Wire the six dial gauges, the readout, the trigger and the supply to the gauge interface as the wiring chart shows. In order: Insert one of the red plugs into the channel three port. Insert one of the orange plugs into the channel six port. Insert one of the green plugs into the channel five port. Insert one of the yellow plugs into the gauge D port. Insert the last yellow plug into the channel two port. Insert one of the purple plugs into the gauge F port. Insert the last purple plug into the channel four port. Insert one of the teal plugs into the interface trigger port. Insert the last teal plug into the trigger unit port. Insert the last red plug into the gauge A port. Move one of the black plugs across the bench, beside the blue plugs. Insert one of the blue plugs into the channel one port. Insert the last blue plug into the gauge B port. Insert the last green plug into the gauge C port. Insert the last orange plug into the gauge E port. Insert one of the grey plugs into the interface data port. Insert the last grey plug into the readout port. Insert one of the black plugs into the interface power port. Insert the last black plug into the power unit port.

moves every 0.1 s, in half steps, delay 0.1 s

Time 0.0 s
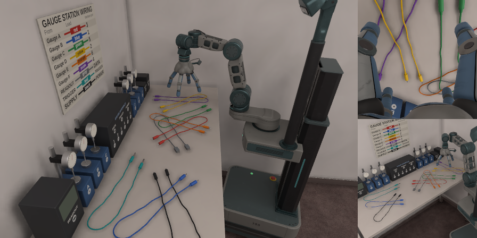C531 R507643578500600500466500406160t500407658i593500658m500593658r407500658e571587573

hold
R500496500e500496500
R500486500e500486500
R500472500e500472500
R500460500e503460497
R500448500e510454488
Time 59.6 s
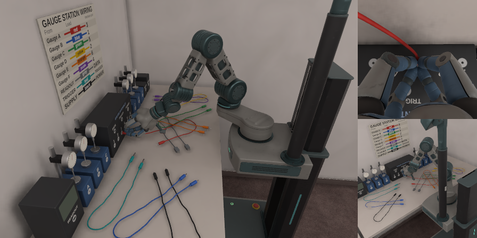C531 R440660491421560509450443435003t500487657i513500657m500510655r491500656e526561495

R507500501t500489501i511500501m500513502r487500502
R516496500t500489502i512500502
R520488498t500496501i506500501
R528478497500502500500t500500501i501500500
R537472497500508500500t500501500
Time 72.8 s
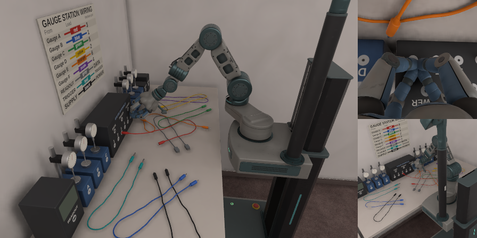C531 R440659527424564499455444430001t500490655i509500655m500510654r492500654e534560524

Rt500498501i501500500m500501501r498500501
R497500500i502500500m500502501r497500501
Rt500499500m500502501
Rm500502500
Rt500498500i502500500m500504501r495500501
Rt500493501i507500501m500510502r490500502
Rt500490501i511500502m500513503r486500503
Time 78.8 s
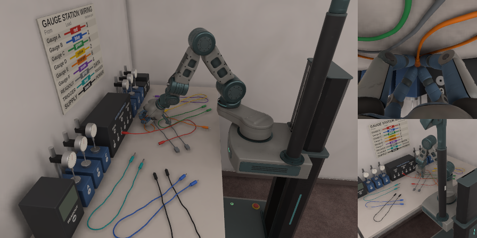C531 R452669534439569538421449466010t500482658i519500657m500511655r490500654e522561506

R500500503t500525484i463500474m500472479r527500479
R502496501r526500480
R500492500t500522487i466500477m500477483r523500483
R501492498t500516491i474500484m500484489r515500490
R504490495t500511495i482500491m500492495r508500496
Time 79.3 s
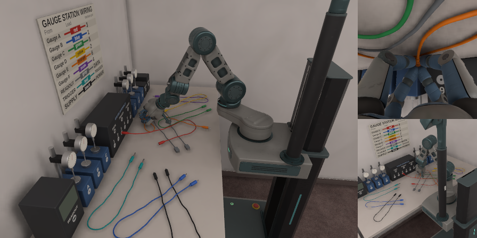C531 R452668535439569538421449466006t500484656i518500657m500509653r492500653e523560506

R507488495
R507482495500498500500
R505474494500490497500i481500490
R502470491497482495500
R499472486495468491500t500513494i479500489m500489494r511500494
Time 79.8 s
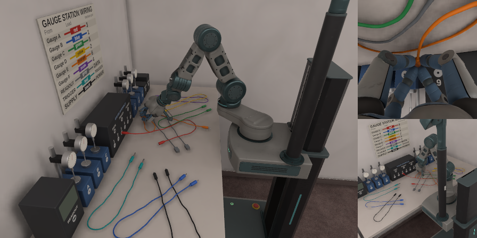C531 R453663533438570535422450462008t500483657i519500658m500510654r491500654e528557507

R496476483496454489500t500516492i475500486m500485491r514500491
R487482484496450489500t500518490i472500483m500482488r517500488
R479488485495454491500t500520489i468500480m500479486r520500486
R472498490495468493500t500522487i465500477m500476483r523500483
R473504495498480496500t500524485i462500473m500473480r526500480
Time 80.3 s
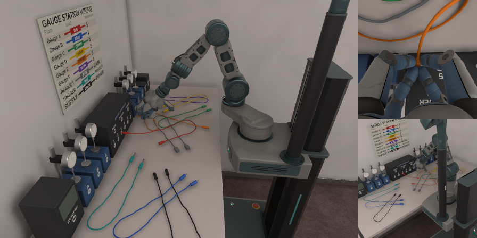C531 R450659528437577509437455437006t500484657i518500658m500510653r492500653e539554518

R477506499t500522487i465500477m500476483r523500483
R484506500t500516491i473500484m500484489r515500490
R492504501t500510495i481500490m500492495r507500495
hold
Rm500491495r508500495
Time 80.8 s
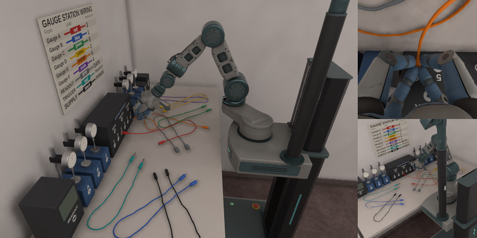C531 R446660528437578504440455434008t500483657i519500658m500510654r491500653e535556521

hold
hold
R499500502500504503500
R497500500501506506500
R497500500499508507500
R496500502499510507500
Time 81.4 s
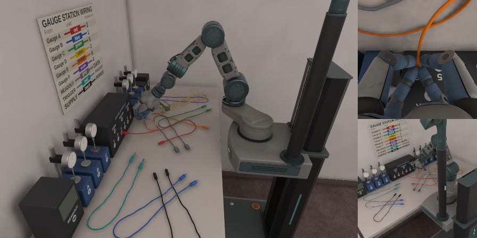C531 R445660528436577506439454435008t500483657i519500658m500510654r491500653e535556520

R496500502501506506500
R494500501
R492500501500502500500
R489500501
R489500501
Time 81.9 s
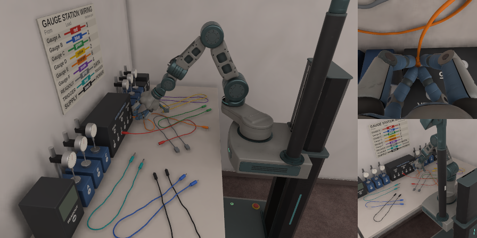C531 R444660528434574509438452438008t500483657i519500658m500510654r491500653e533557519

R490498502
Rt500514493i476500487m500487492r512500493
Rt500516492i473500484m500483490r516500491
Rt500518490i469500481m500480487r519500488
Rt500520488i466500478m500477484r522500485
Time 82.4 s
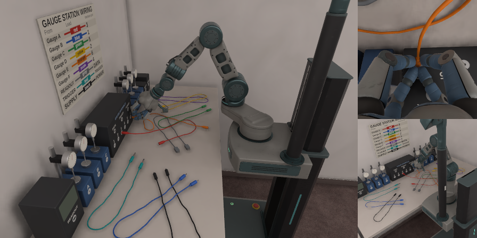C531 R443660528434575509437452438007t500484657i519500658m500510654r491500653e533557519

R493500502500500503500t500523486i462500473m500473480r526500480
R494500501502500510500
R494500501503500515500
R499500502503500518500t500520488i465501476m500476483r522500483
R497498500503500518500t500521487i464501474m500475481r524500482
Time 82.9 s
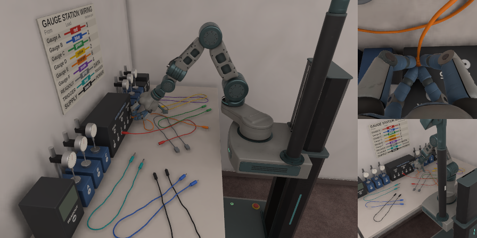C531 R442660528430571510440449438005t500485656i519500658m500509653r492500653e532558519

R492498501t500522487i462501473m500474480r525500481
R485498503501500506500i462501473
R480496502i462501473
R475496502
R472496503
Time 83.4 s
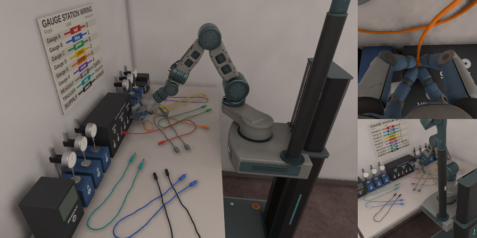C531 R442661529425566510444446437005t500485656i519500658m500509653r492500653e531559519

R470496501t500523486i463500474
R472496503
hold
R477498502
hold
R479498501t500517490i470500482m500479486r519500486
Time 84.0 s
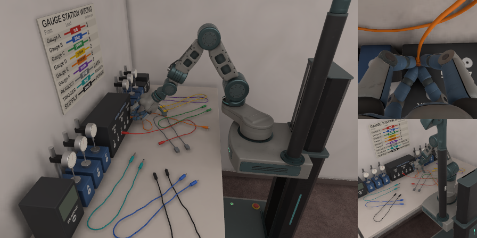C531 R441660529426566510443446437005t500485656i519500657m500509653r492500653e530559519

R482498500t500506497i489500495m500493496r507500496
R487498500t500499500i501500500m500501500r499500500
R494500501t500497500i503500500m500503500r497500500
R504500498t500496500i504500500m500504500r496500500
R510498498
R517492498t500498500
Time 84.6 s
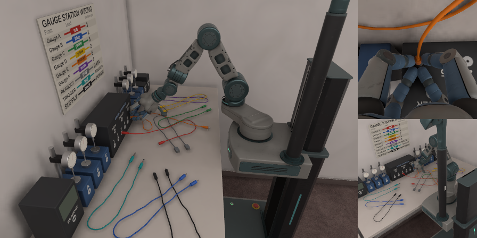C531 R441660529424565510445445437013t500480656i523500658m500513654r488500654e531558519

R527480499500502500500t500499500
R540472502500508500500i500500499m500503500r497500500
R555472509498520499500t500499501m500506502r493500502e553480487
R568480518500534497500t500498501m500507503r492500503e553484479
R578492531501552496500m500506503r493500503e537492471
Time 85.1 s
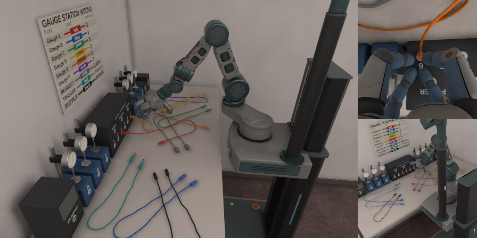C531 R451654530426565518438445443020t500479657i524500657m500518655r483500654e543554516

R583498540498564496500r495500502e521498468
R585500545498570496500t500499500m500503501e511504471
R585500547500572497500r498500501
R585500547500574497500
R584500546498572496500
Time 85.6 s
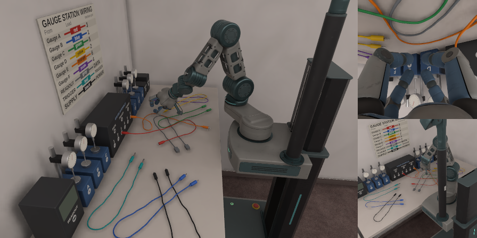C531 R472654541446568550417447483027t500477657i524500657m500523657r477500657e547554510

R585500547498572496500
R587500549497572497500
R585500547497572497500
R586500550497572497500e496520520
R586502550497572497500e497522526
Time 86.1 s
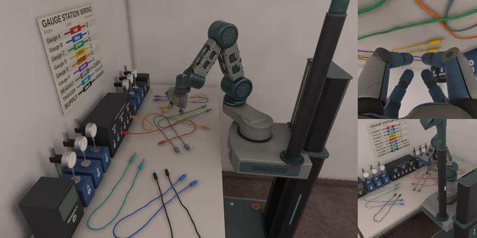C531 R498654555492571570425449543028t500477657i524500657m500524657r476500657e544555510

R590502551496572499500
R584504549496572499500
R584510549497572500500
R586516550497570500500
R583524548496564502500
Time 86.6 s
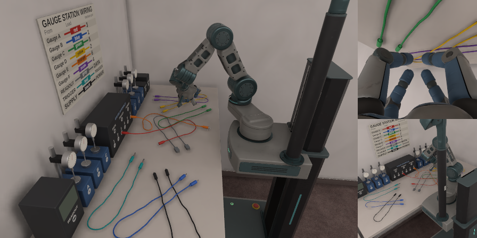C531 R522655568536573558468451581028t500477657i524500657m500524657r476500657e541559520

R567528538496552502500
R550530528499538502500
R526524516500522500500
R511516506500508500500
R503508500
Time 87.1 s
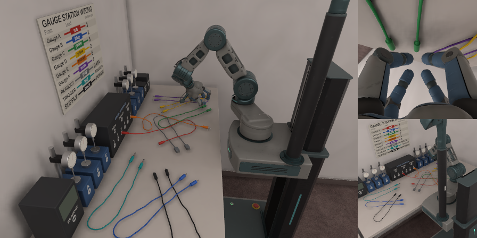C531 R536662575554574540500453588028t500477657i524500657m500524657r476500657e539562529

hold
R498500499500500500500
hold
R499502502
R500510500
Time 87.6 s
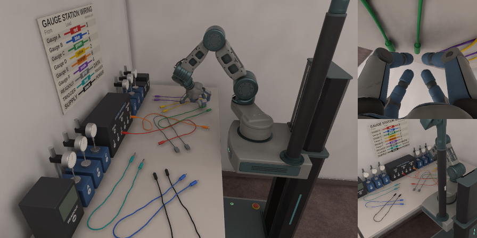C531 R536663575554574539501453588028t500477657i524500657m500524657r476500657e539563529

R500520500500502500500
R500528500500504500500
R499532502500504500500
R500524500
R500514500
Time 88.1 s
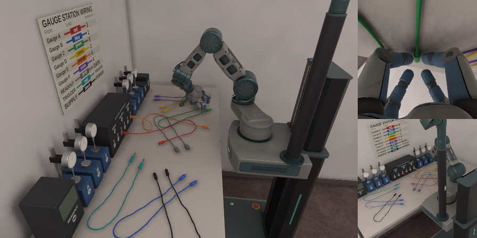C531 R536669576555574538503453588026t500478656i522500656m500524657r476500657e535566530

R500510500500500500500t500497502i503500502
hold
Rt500495503i505500503
Rt500494503i506500503
Rt500495502m500494500r506500500
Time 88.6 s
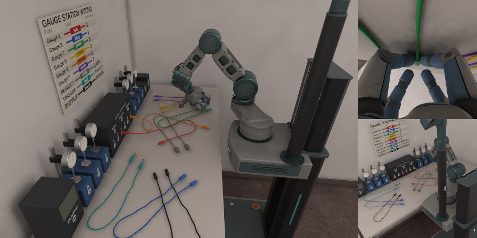C531 R536669575555574538503452588024t500480656i520500656m500524657r476500657e534566530

Rt500498501i502500501m500498499r502500499
Rt500501499i497500499m500494497r506500497
Rt500502500i496500499m500495497r505500497
Rt500502500
hold
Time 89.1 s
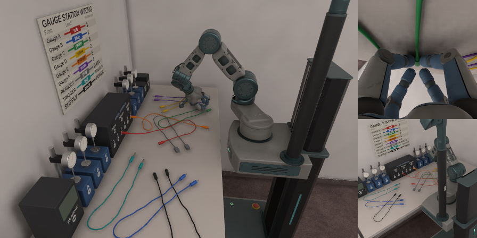C531 R536670575555574538503452588016t500482655i519500655m500517655r483500655e534567530

Ri497500499
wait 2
Rt500506497i489500494m500491495r509500495
Rt500514492i477500486m500479487r521500487
Rt500520488i469500479m500473481r527500481
R502502501m500478485r522500485
R502494501r521500485
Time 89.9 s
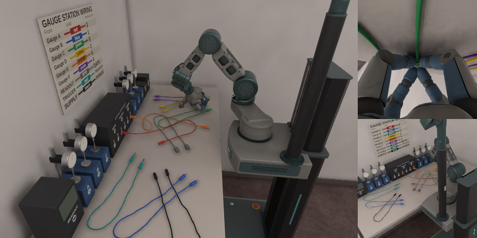C531 R536670575555574538503453588006t500484654i517500654m500509651r491500651e534567530

R502484501
R497466497500496500500t500516491i474500483m500482488r518500488
R486448491500490500500t500511495i481500490m500489494r511500494
R473428480500478500500t500505498i489500495m500497499r503500499
R459416468500464500500t500507497i487500493m500495497r506500497
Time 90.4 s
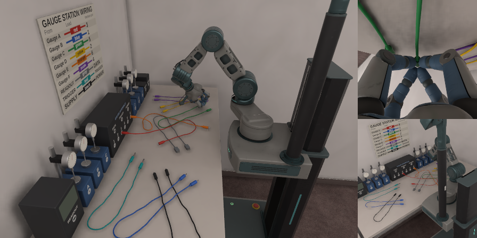C531 R534661574553574541498453588006t500484654i517500655m500509652r491500652e540561526

R445412457500452500500t500510495i482500490m500490494r510500494
R436416452500446500500t500513493i478500487m500486491r514500491
R428438448500440500500t500515492i475500485m500483489r517500489
R424462445500436500500t500517490i472500482m500480486r520500486
R419482441500432500500t500519488i469500479m500477483r523500483
